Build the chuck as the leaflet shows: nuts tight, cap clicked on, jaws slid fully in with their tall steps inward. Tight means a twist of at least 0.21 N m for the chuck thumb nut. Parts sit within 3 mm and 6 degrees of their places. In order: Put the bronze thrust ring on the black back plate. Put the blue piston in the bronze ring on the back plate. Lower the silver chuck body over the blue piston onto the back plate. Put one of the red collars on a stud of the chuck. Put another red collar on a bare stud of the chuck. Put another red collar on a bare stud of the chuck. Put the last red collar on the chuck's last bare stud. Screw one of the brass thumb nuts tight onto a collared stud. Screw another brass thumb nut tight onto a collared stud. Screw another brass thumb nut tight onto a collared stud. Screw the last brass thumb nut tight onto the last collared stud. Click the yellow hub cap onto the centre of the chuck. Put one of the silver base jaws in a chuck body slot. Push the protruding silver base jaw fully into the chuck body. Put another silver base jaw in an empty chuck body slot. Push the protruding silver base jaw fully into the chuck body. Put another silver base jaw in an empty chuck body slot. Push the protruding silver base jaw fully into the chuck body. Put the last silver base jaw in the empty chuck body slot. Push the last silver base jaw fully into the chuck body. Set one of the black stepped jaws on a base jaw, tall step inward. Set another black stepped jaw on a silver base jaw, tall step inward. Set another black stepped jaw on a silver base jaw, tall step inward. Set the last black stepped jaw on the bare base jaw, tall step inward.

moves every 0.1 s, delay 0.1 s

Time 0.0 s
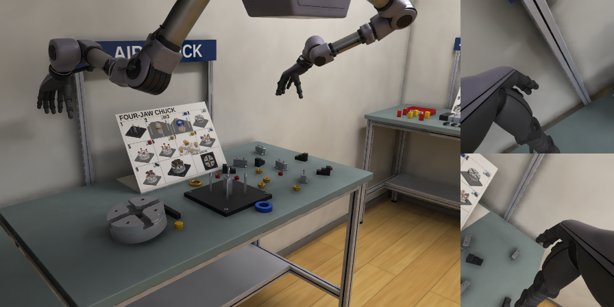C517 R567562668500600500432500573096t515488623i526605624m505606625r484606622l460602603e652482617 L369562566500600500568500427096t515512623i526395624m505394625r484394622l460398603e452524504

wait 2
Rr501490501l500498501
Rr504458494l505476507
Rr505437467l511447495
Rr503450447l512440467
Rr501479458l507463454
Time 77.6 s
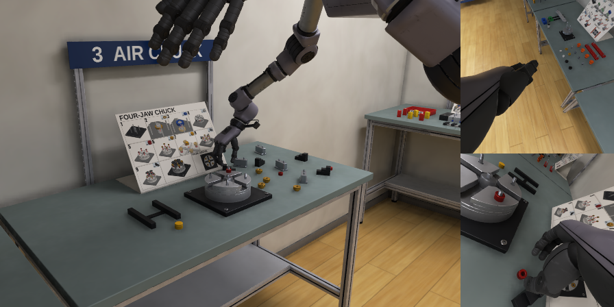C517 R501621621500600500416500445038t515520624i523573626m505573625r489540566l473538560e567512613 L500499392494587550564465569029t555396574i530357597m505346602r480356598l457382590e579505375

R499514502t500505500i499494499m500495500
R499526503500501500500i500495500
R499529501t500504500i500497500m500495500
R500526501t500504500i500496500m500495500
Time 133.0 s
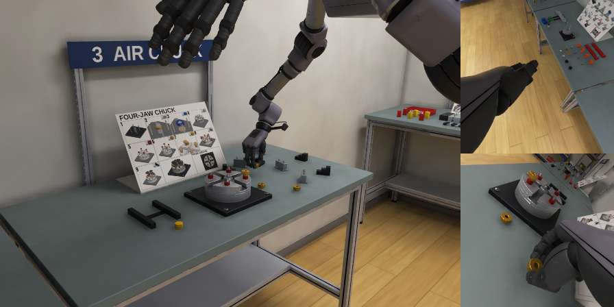C517 R529624622500600500435500424020t515529624i522563625m505563625r488541558l473538553e575508616 L500499392494587550564465569029t555396574i530357597m505346602r480356598l456380588e579505375

R469477454500468500500r500501498l500501498
R468477453500467501500 Ll499498497
R469477454499468500500 Ll499496495
R469477455499468500500
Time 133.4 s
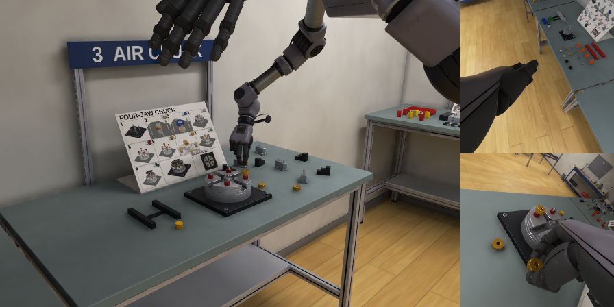C517 R517614603500600500475500403020t515529624i522563625m505563625r488542556l472539551e574507617 L500499392494587550564465569029t555396574i530357597m505346602r480356598l457382590e579505375

R472481460500471500500
R477486466500475500500
R482494473500481500500
R487502481500488500500
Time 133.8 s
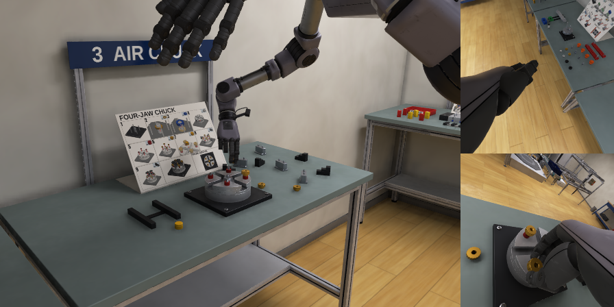C517 R506607587499600500514500401020t515529624i522563625m505563625r488542556l472540551e568515610 L500499392494587550564465569029t555396574i530357597m505346602r480356598l456380589e579505375

R494504489500494499500
R498502496500498499500
R500500500
hold
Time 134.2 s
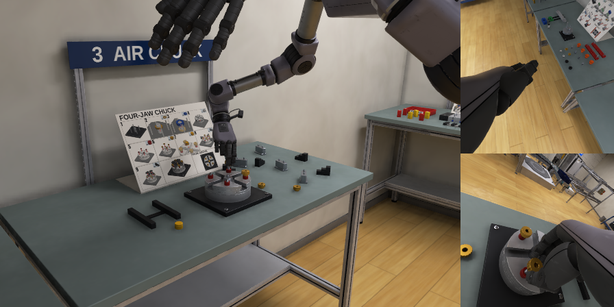C517 R504608584500600500523500403020t515529624i522563625m505563625r488542556l472540551e564520603 L499499392494587550564465569029t555396574i530357597m505346602r480356598l456380589e579505375

hold
hold
R500503502
R500506503
R500507502
